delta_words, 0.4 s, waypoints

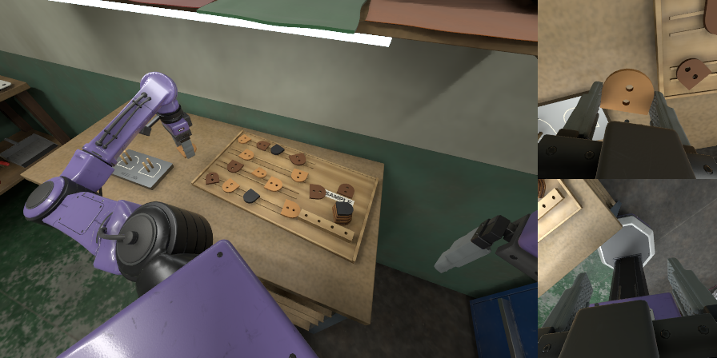R 254 270 51, 0 100 0, 64 0 -77, 94. L -280 499 538, 1 100 1, 66 0 -75, 59. Base. Head 50 51. Camera 597, 0 78 63, 100 0 0

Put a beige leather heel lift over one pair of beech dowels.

R right 0 L left 187 down 1 away 6 ccw 23 close 10 B500500500
